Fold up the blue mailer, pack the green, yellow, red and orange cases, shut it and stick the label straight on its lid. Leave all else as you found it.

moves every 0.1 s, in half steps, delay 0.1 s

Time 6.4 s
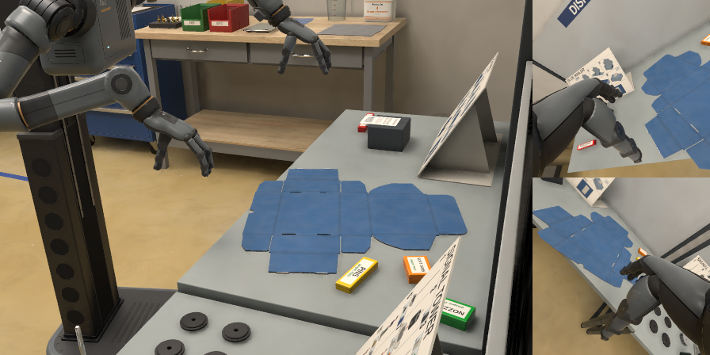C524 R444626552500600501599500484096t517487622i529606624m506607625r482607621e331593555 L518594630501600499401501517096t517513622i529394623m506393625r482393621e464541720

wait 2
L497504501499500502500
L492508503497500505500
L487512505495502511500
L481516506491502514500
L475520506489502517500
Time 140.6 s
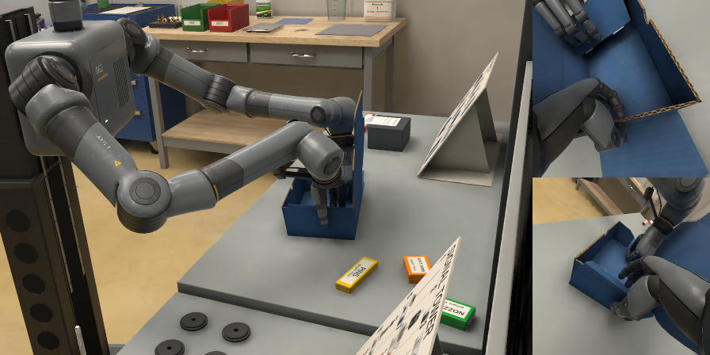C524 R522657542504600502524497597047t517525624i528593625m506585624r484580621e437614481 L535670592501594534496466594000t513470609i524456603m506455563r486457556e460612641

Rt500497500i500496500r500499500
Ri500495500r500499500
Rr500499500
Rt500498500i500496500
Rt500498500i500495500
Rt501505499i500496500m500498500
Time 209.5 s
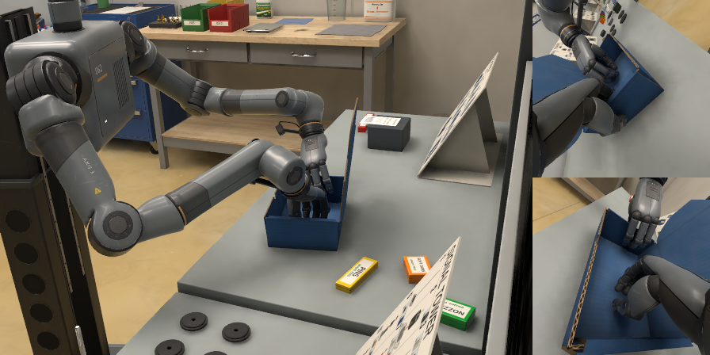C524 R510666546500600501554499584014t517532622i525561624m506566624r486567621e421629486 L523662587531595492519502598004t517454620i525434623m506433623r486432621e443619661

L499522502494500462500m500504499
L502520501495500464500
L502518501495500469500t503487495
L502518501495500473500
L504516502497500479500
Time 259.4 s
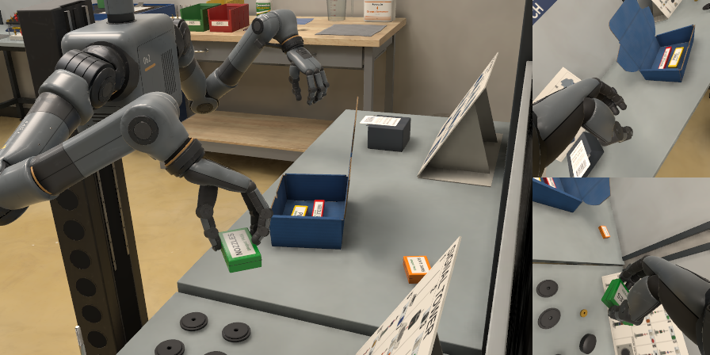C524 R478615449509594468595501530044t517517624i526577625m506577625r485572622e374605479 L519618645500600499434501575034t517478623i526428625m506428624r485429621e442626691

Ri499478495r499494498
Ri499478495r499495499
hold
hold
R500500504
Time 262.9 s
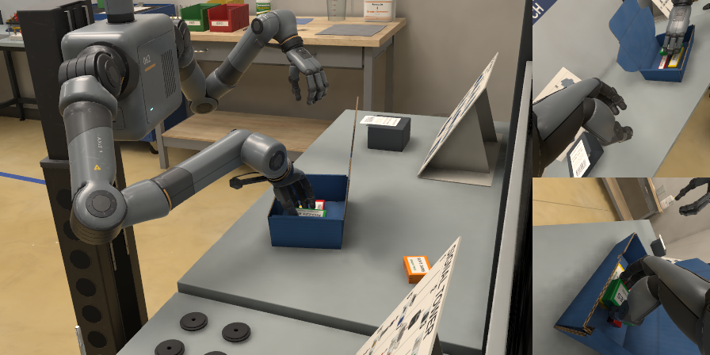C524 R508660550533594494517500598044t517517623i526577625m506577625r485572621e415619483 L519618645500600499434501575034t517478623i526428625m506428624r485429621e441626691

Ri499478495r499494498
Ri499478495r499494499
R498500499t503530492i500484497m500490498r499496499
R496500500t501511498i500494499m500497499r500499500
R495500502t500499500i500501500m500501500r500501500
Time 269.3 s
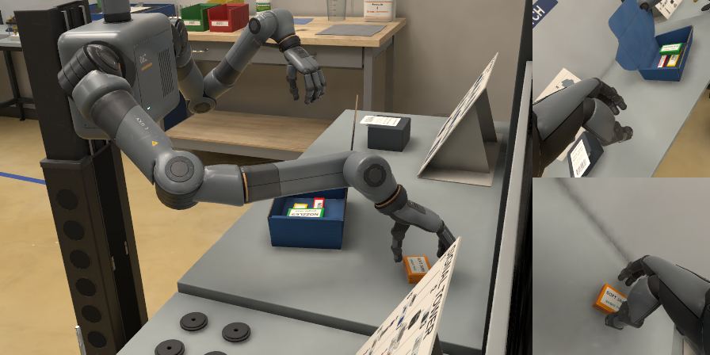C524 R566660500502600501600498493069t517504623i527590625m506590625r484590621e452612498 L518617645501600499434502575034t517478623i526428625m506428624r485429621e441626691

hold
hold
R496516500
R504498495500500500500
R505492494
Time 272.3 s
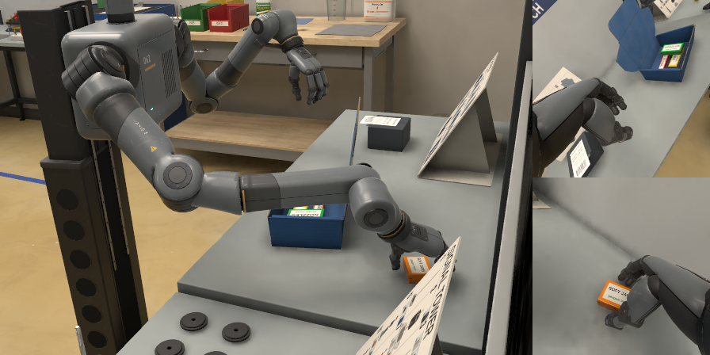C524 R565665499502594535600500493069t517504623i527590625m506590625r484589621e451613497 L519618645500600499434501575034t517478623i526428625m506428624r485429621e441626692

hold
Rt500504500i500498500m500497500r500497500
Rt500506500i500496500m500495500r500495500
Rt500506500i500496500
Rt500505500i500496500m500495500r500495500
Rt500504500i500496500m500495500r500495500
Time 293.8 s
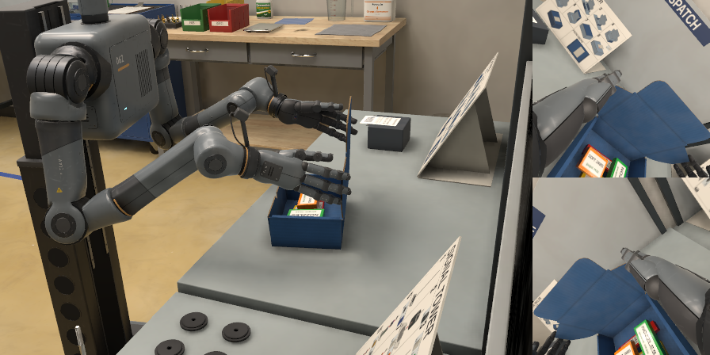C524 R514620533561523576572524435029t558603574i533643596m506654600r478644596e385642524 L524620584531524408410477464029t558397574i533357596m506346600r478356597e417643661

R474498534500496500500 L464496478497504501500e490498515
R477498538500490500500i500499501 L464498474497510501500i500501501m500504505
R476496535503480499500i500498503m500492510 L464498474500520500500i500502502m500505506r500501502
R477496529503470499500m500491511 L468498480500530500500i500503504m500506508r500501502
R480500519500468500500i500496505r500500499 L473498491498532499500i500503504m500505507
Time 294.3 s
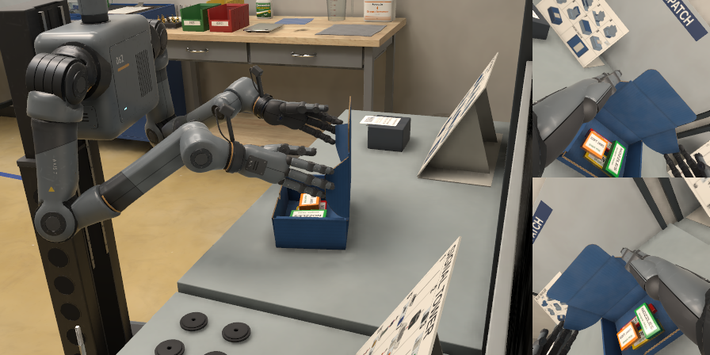C524 R506619541557524579575524438031t558603574i534645593m506656597r478644598e379642526 L515619580527525407408477468031t558397574i534355594m506343596r478357598e414642665

R482500514500470500500m500495506 L478500494498532499500i499504505m500505506r500499498
R489500514500474500500m500496505r500500499 L483500489500526500500m500506508
R495498515500482500500 L492500485500518500500m500505506r500499498
R499500511502490501500m500497503 L495500487499512502500i500503503r500499499
R501500503502498501500i500501499m500498502 L499500497499504502500
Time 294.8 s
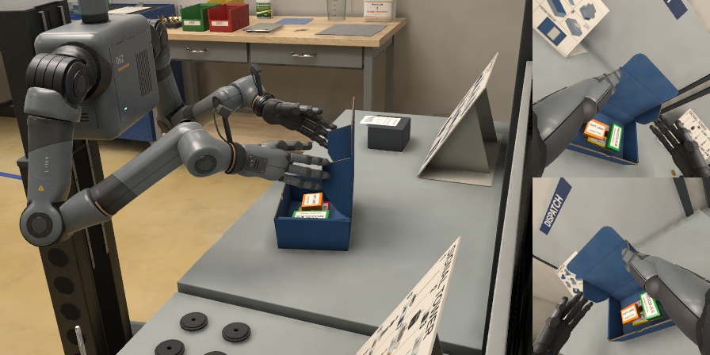C524 R502619546537524590587524457027t558603574i533641598m506651603r478644597e378638513 L508619577505524403403477490027t558397574i533358597m506348604r478357597e420638677

R495500482500510500500 L500500522500490500500i500500499m500501500
R487498458500520500500i500501498m500500501 L502500546500478500500i500498498m500499498
R485498444500526500500m500501500 L504498555500474500500m500498496
R490498442501526498500m500499501 L510500558500474500500i500498499m500497495
R494500444500520500500m500502497 L515500556500480500500m500495493e465498503
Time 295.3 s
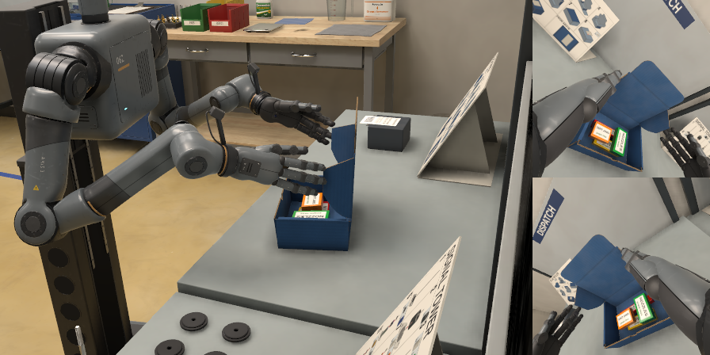C524 R500619538548524585582524447027t558603574i533642597m506651604r478644597e374639517 L509619585515524404405477479025t558397574i533358597m506353609r478356597e413639676

R495500451500512500500 L516500550500488500500m500494493e481492515
R499500470500506500500m500504495 L510500529500494500500i500499499e489494513
L502500510i500499498e496500503
Le498502499
hold
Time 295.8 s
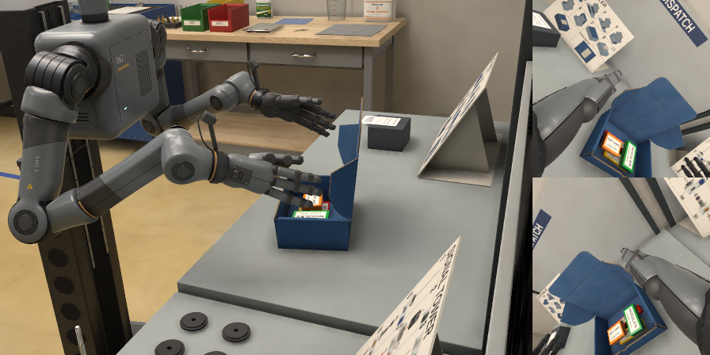C524 R499619528557523579576524439026t558603574i533642596m506650606r478644597e371638518 L512619595526524406408477469027t558397574i533356596m506350606r478356597e408638678

Li500499498m500501500
Li500499498m500497496
Li500498497m500496495
L501500498i500498497
hold
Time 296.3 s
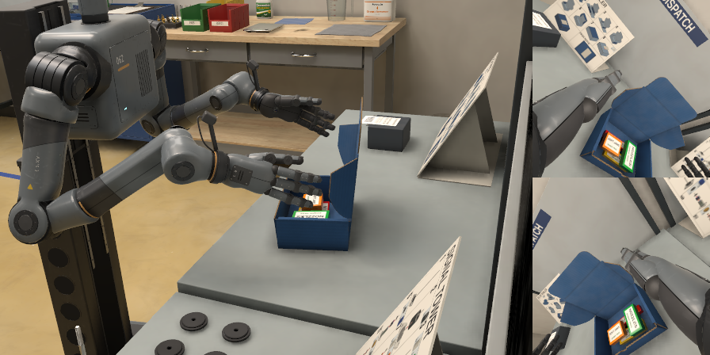C524 R500619528557523579576524439026t558603574i533642596m506650606r478644597e371638518 L512619595526524406408477469025t558397574i533359599m506351607r478356597e408638678

hold
Lm500501500
Lm500497496
R500490500494498499500
R500476500483496498500
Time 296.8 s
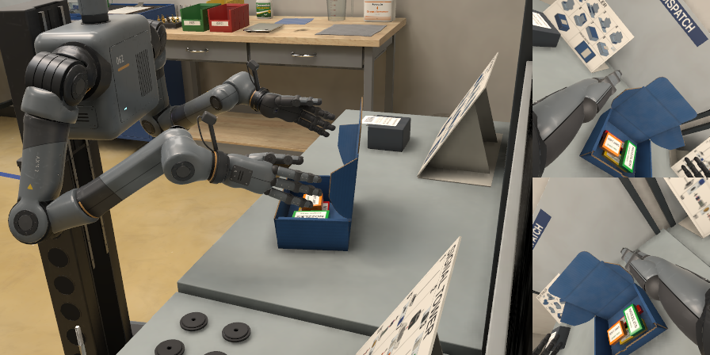C524 R499619528556524579576524439026t558603574i533642596m506650606r478644597e371638518 L512619595526524406408477469025t558397574i533360600m506352607r478356597e408638677

R502458501469494496500
R503442504457492492500
R511436510451490492500
R520440519451488492500 Lm500501500
R531450528451488492500 Lm500497496
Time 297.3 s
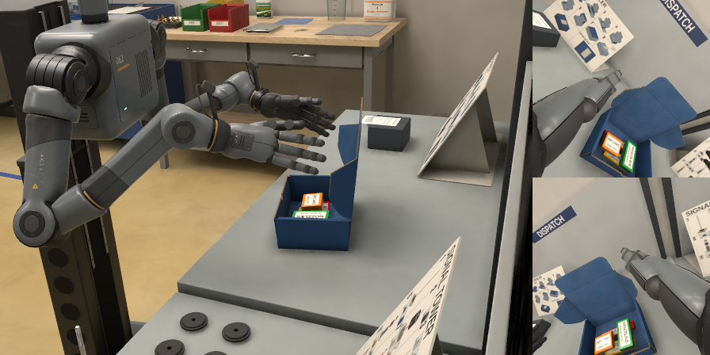C524 R501606529553548570581497441026t558603574i533642596m506650606r478644597e378635507 L512619595526524406408477469025t558397574i533360600m506350606r478356597e408638677

R542466536451490492500 Lm500496495
R549480541451490492500
R550488544451490492500
R550494544449490491500
R552498545449488491500
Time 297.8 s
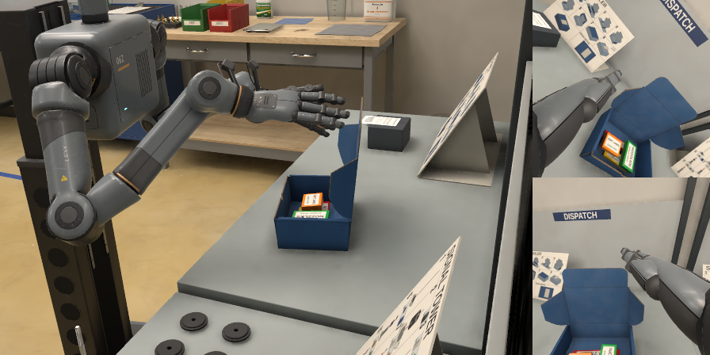C524 R513600539551573546584466458026t558603574i533642596m506650606r478644597e399628496 L512619595526524406408477469025t558397574i533360600m506350606r478356597e408638677

R552500545450488493500e573464487 Lm500501500
R550502544451490492500e571464492 Lm500497496
R544508541453490491500 Lm500496495
R540518537457490492500
R529524527465492494500
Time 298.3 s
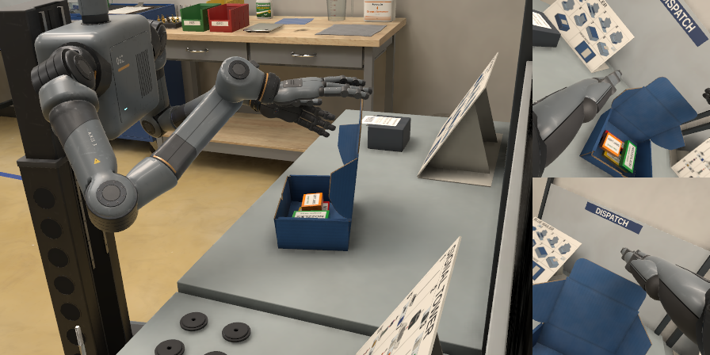C524 R527602549554583513584447488026t558603574i533642596m506650606r478644597e418619494 L512619595526524406408477469025t558397574i533360600m506351606r478356597e408639677

R515526516473494496500
R505530507484496497500 Lm500501500
R504538500 Lm500497496
R503546499 Lm500496495
R500546500
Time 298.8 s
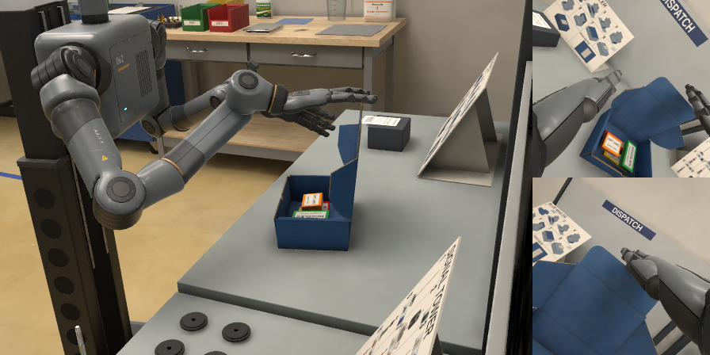C524 R530611552556583501583444501026t558603574i533642596m506650606r478644597e421619495 L512619595526524406408477469025t558397574i533360600m506352607r478356597e408638677

R497534501
R497518501e493500497
Rm500501499e500496496 Lm500501500
Lm500497496
Ri500500501m500500499
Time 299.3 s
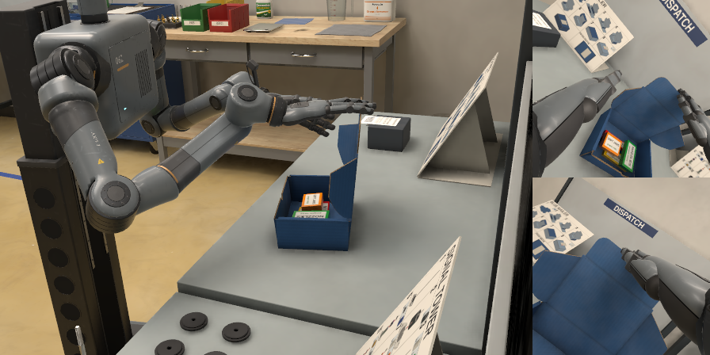C524 R530616552557582501582443501029t558603574i533643595m506654600r478644597e418621495 L512619595526524406408477469024t558397574i533360600m506352607r478356597e408638677

Ri500500501r500501500
Ri500499502
Ri500498502r500500501
Ri500497503m500499500r500499500
R496508500m500498500r500500499 Lm500501500
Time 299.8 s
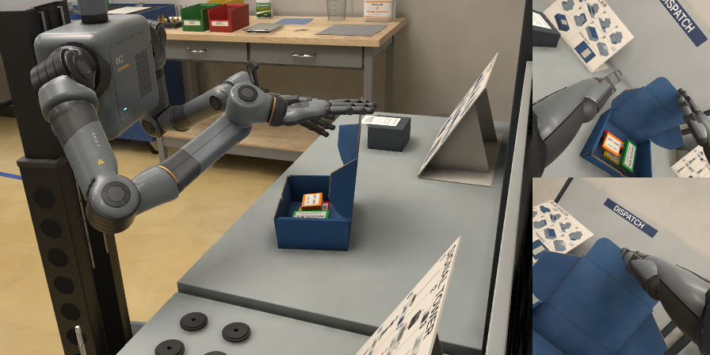C524 R530616552557582501582443501029t558603574i533644595m506654600r478646595e418621495 L512619595526524406408477469025t558397574i533360600m506350606r478356597e408638677

R484508501r500498502 Lm500497496
R474510503m500501497 Lm500496495
R469514505m500501499r500499501
R466520506m500500501r500498502
R464526505i500498502r500498501
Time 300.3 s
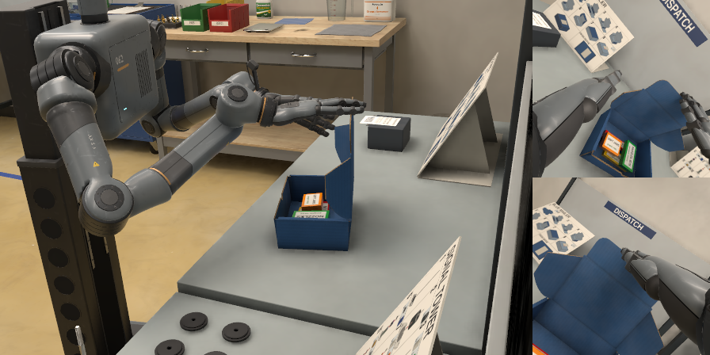C524 R524616553558581501581442501029t558603574i533643596m506654599r478646595e415622494 L512619595526524406408477469025t558397574i533360600m506350606r478356597e408638677

R467530504i500498503r500497502 Lm500501500
R471534506r500497503 Lm500497496
R473538505r500496504 Lm500496495
R477542502i499495506r501495504
R481546502m500499501r501496503
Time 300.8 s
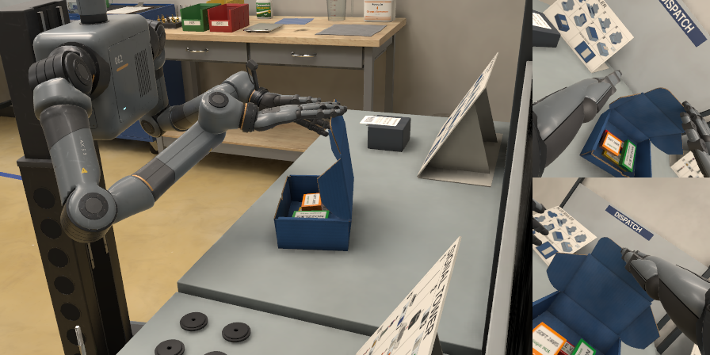C524 R515618555560580500580440501030t558603574i534646593m506653601r478648592e407625494 L512619595526524406408477469025t558397574i533360600m506351606r478356597e408638678

R488550501e482500496
R494554499i499492510m500499502r500496502
R496554498i499491511m500496505r500496503 Lm500501500
R495534497500502518500i499491510m500498503r500496504 Lm500497496
R487512498501502530500m500499501r500500502 Lm500496495
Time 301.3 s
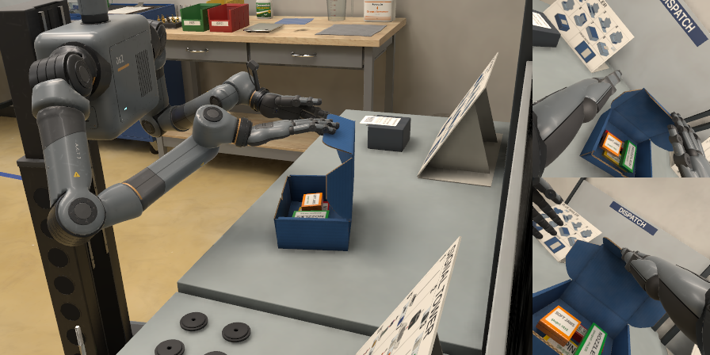C524 R511628555557582501582443501028t558603574i533643596m506652602r478642596e400627494 L512619595526524406408477469024t558397574i533360600m506352608r478356597e408638678

R485502499499500529500m500501499r500501501
R492504498498500517500r500500502
R498498499500500500500
R497482501500500482500i500497503r500501500 Lm500501500
R492456503500500478500 Lm500497496
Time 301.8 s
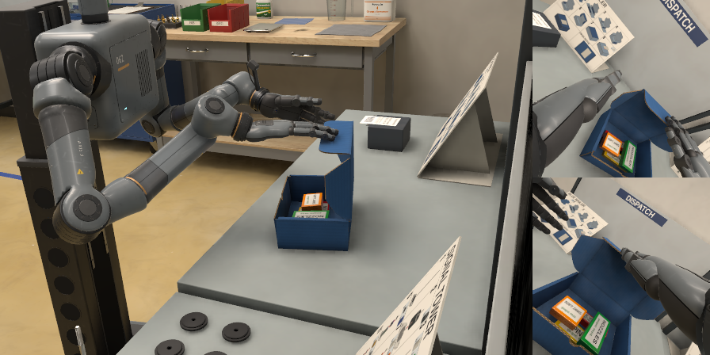C524 R508627555549587501587451501027t558603574i533640599m506653602r478642599e403625493 L512619595526524406408477469025t558397574i533360600m506350606r478356597e408638677

R482426505i500499501e510492494 Lm500496495
R483430503e522486491
R492466503500500500500i500502497e513492495
Ri500504496
Lm500501500
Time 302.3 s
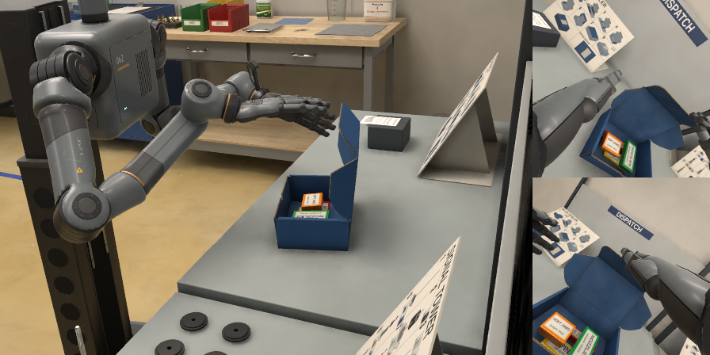C524 R505614556556583501583444501027t558603574i533640599m506653602r478644597e404624492 L512619595526524406408477469025t558397574i533360600m506350606r478356597e408638677

Lm500497496
hold
R499498497503500499500
R500492491511504501500
R500484482522506504500
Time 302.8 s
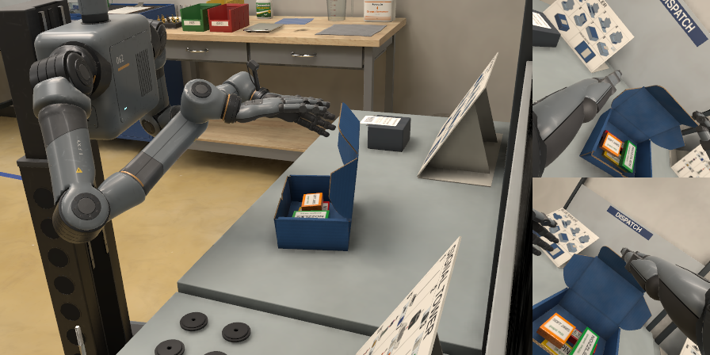C524 R505614556556583502583444500028t558603574i533643597m506653602r478644597e403624492 L512619595526524406408477469025t558397574i533360600m506351606r478356597e408638677

R498478472537508507500
R498472463548508507500
R497472461550510507500 Lm500501500
R496474458549510508500 Lm500497496
R497482456549510508500e466510506 Lm500496495
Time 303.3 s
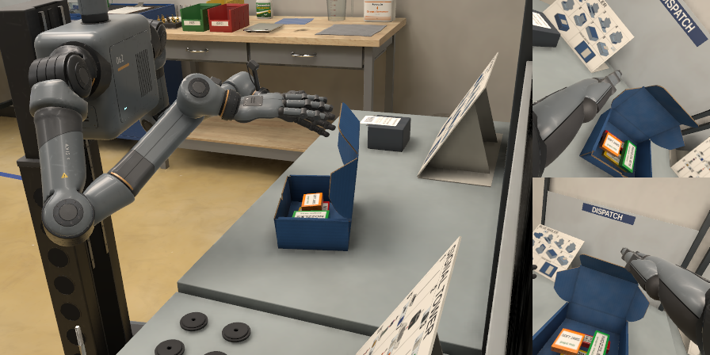C524 R505607548552580531585455473028t558603574i533643597m506653602r478644597e397626494 L512619595526524406408477469024t558397574i533360600m506352608r478356597e408638677

R497490452549512508500
R495504451549512508500
R496516454550510507500
R496526458550510507500 Lm500501500
R496532462549512508500 Lm500497496
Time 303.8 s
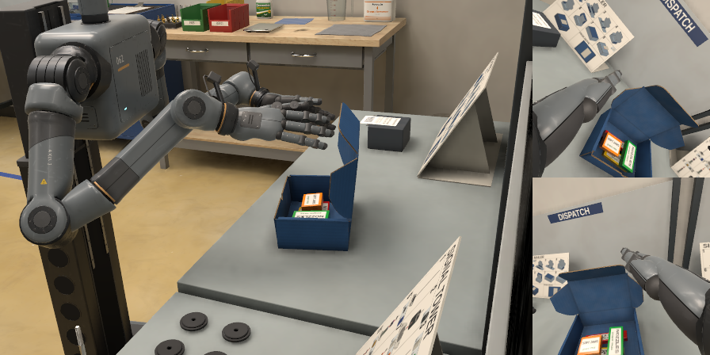C524 R504607536551561561584481449028t558603574i533643597m506653601r478644597e386630498 L512619595526524406408477469025t558397574i533359600m506350606r478356597e408638677

R497538465549512508500 Lm500496495
R498540468549510508500
R499538470545510508500
R499532475539510506500
R498528481530506506500
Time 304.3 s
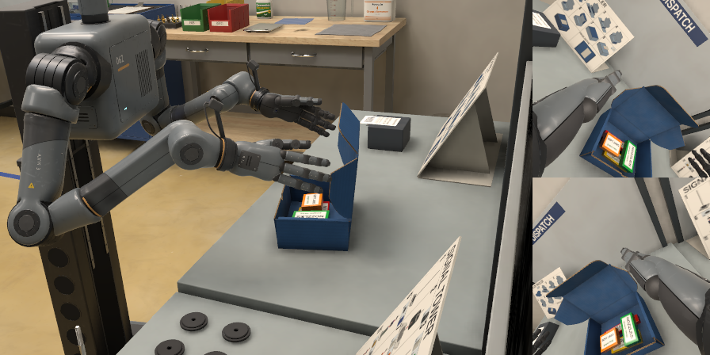C524 R503616528554533577579514440028t558603574i533643597m506653602r478644597e375635507 L512619595526524406408477469025t558397574i533359599m506350606r478356597e408638677

R498518486522504504500 Lm500501500
R499510493 Lm500497496
Lm500496495
R500500500500500500500
hold
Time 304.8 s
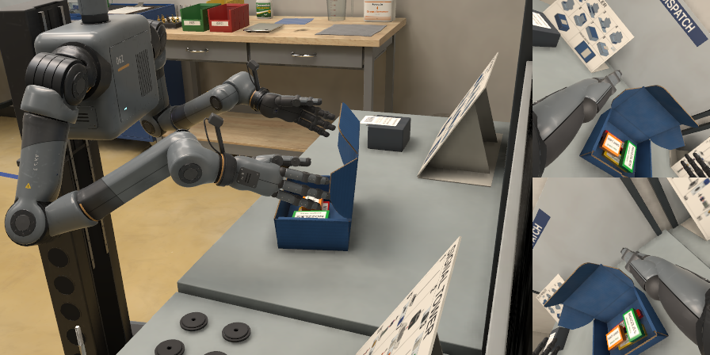C524 R503619526555524580577524440028t558603574i533643597m506653602r478644597e373636510 L512619595526524406408477469025t558397574i533359599m506351606r478356597e408638677

hold
Li500500499m500497496
Lt513510505m500498497
Lt528541521i499505503m500503500r500502502
Lt517579537i499506503m500509503r501506504
Lt477606537i499508504m500514501r501511506
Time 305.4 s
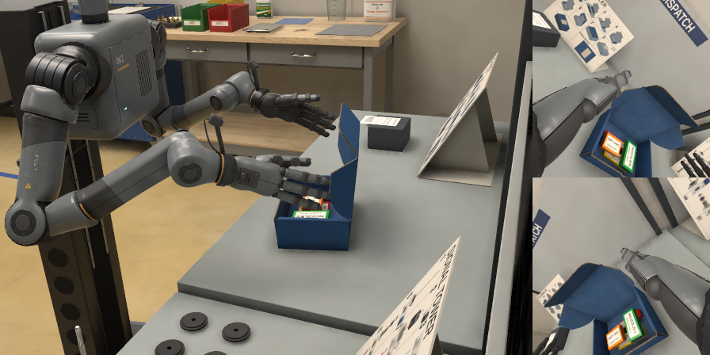C524 R503619525555523580577524440028t558603574i533643597m506653602r478644597e373636510 L512619595526524406408477469044t579418586i533363603m506352607r478357598e408638677

Lt441600517m500511499r501510505
Lt440568496m500506498
Lt463533487m500505499r500503501
Lt486513490m500503500
Lt495505495
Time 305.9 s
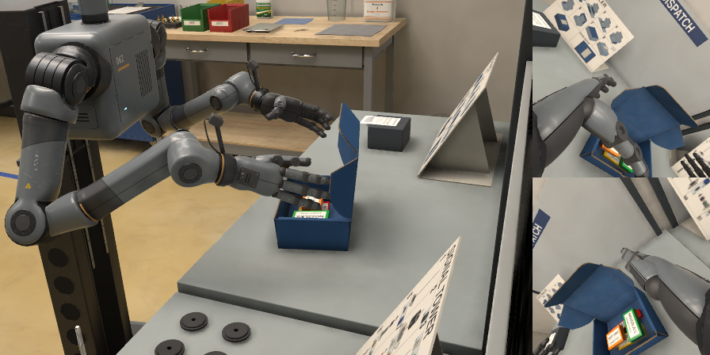C524 R503619525555523580577524440028t558603574i533643597m506653602r478644597e373636510 L512619595526524406408477469096t520534609i532370606m506368607r479369604e408638677

Rt502499501
Rt520483509i500497503m500498502
Rt528447527i499493506m500495503r500498501
Rt507411540i499490508m500485506r501495503
Rt460390531i499491506m500481504r501490505
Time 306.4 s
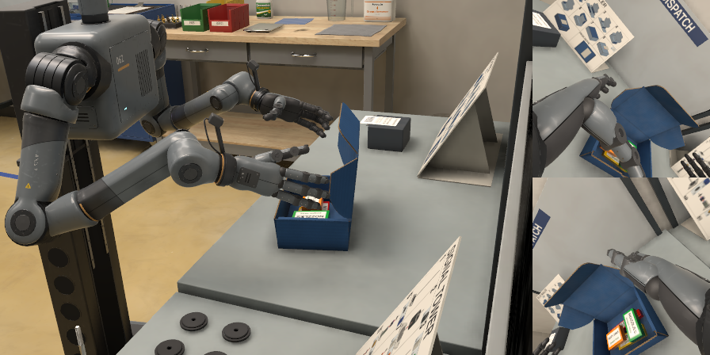C524 R503619525555523580577524440053t582573590i533638601m506649605r478642599e373636510 L512619595526524406408477469096t517536607i532370606m506369607r480370604e408638677

Rt438411511i499494504m500487501r501490505
Rt450443491m500494499
Rt474475487r500497501
Rt488488490m500499500
hold
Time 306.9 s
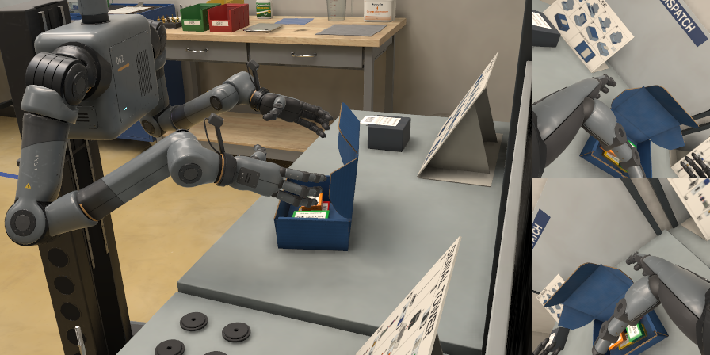C524 R503619525555523580577524440096t522465608i532630607m506631607r479631604e373636510 L512619595526524406408477469096t517536607i532370606m506369607r480370604e408638677

hold
R512502494497490501500t499505503i499494505m500495504r501495504 L514502503502510501500t500496503i499505504m500505504r501505504
R527506486494480504500t499507508i499489509m500490509r501489509 L533506505506520501500t500493508i499511509m500510509r501510508
R543510476490470506500t499512509i498487510m500488510r501488510 L552510507511530501500t500488510i499512510m500512510r501512510
R552510470488464506500t500514508i499487509m500488509r501488509 L562510510513538502500t500488507i499512509m500512509r501511509
